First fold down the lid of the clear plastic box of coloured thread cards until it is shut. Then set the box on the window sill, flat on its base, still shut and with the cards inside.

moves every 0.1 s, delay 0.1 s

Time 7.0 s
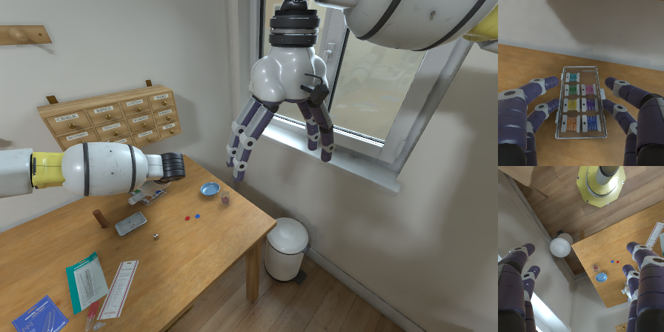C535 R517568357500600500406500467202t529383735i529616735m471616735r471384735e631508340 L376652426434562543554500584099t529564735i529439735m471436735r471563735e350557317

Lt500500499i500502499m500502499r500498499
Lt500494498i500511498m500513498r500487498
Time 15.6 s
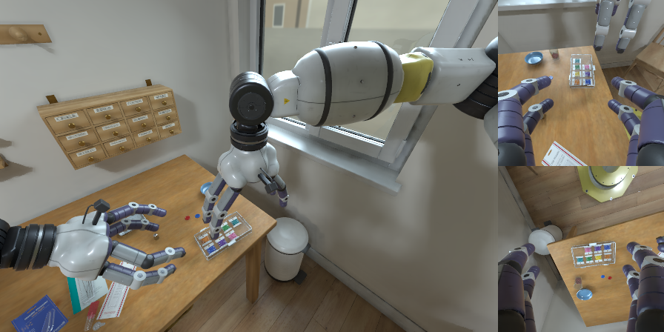C535 R495618357497600504414500450202t529383735i529616735m471616735r471383735e615522352 L434627339565560547558501419136t529581735i529420735m471420735r471581735e288547231

R477555499502495502500 L496499497
R481547499502496502500 L500500500
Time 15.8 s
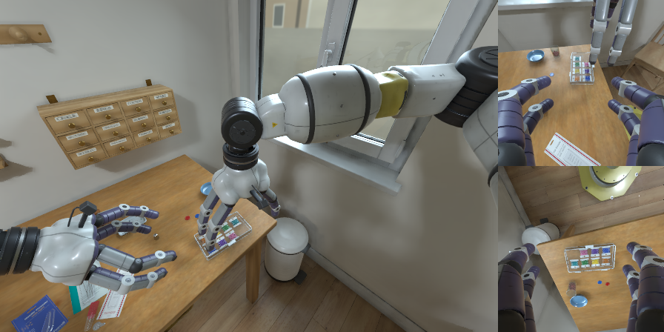C535 R490630357497600505416500446202t529383735i529616735m471616735r471384735e609528355 L431626336565561546558500418136t529581735i529419735m471420735r471581735e287551224

R485536499502497502500
R491521499
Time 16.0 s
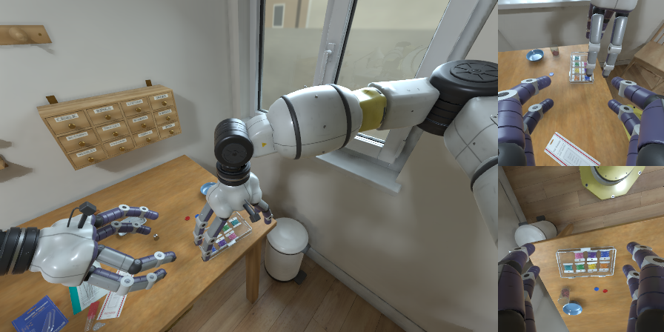C535 R485641356497600506417500444202t529383735i529616735m471616735r471383735e604533357 L431626336565561546558500418136t529581735i529420735m471420735r471581735e287551224

hold
hold
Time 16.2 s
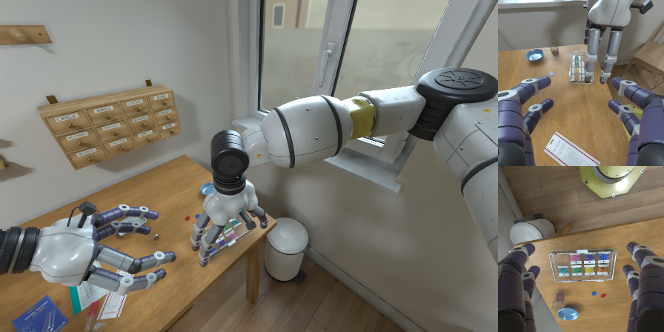C535 R483646356496600506418501442202t529383735i529616735m471616735r471384735e601536358 L431626336565561545558500418136t529581735i529420735m471420735r471581735e287551224

hold
R493503507500499501500
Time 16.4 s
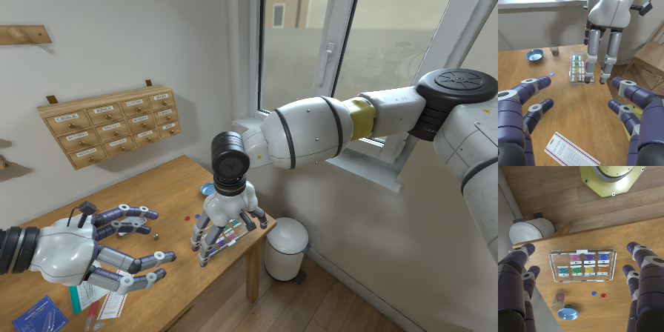C535 R483646356495600507418500443202t529383735i529616735m471616735r471383735e602536358 L430626336565561545558500418136t529581735i529420735m471420735r471581735e287551224

R487506514
R483508517500499500500
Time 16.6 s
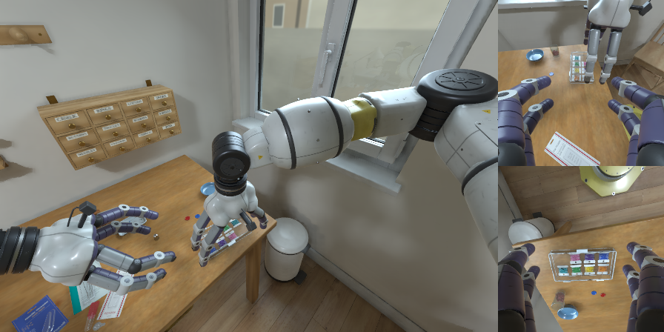C535 R482646357495600507418500442202t529383735i529616735m471616735r471383735e601537359 L430626336565561545558500418136t529581735i529420735m471420735r471581735e287551224

R484509516501498500500
R488512512
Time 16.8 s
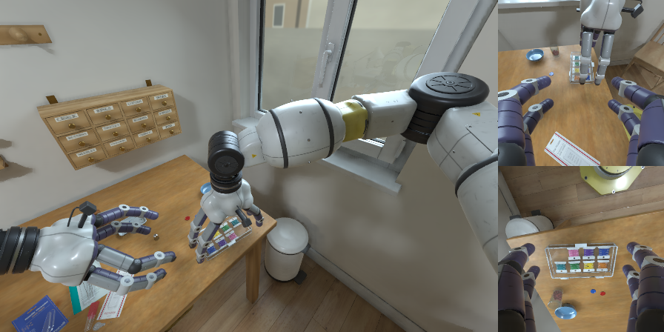C535 R479648361495600506419500442202t529383735i529616735m471616735r471383735e598539359 L431626336565561545558500418136t529581735i529420735m471420735r471581735e287551224

R493515508
R498516504501500501500
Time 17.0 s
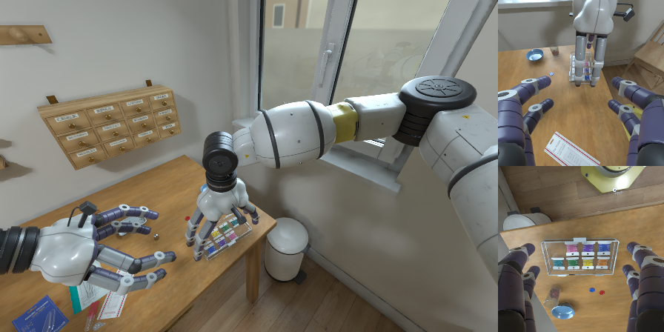C535 R476651364495600506420500440202t529383735i529616735m471616735r471383735e595541360 L431626336565561545558500418136t529581735i529420735m471420735r471581735e287551225

R500515500
R500509500
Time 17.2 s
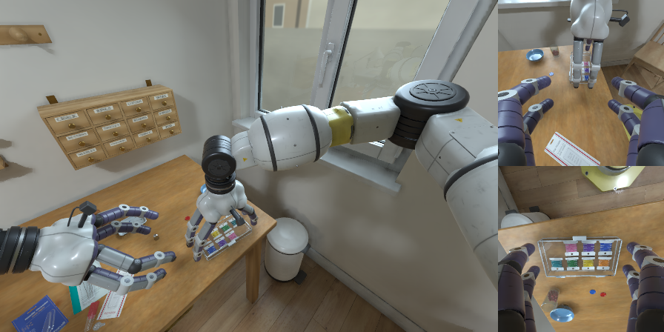C535 R475654365495600506420500440202t529383735i529616735m471616735r471383735e594543360 L431626336565561545558500418136t529581735i529420735m471420735r471581735e287551224

R500503500
hold
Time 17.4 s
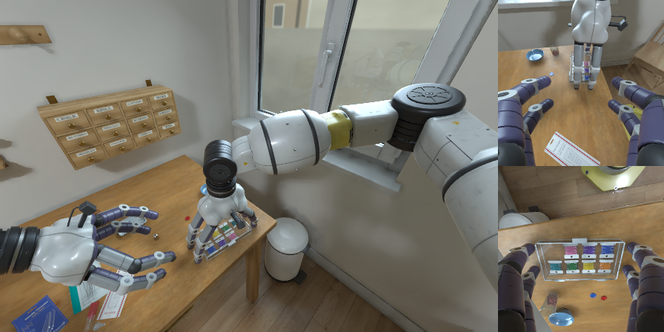C535 R475656365495600507420500440202t529383735i529616735m471616735r471383735e594544361 L431626336565561545558500418136t529581735i529420735m471420735r471581735e287551224

hold
Rt500506500i500494500m500494500r500506500
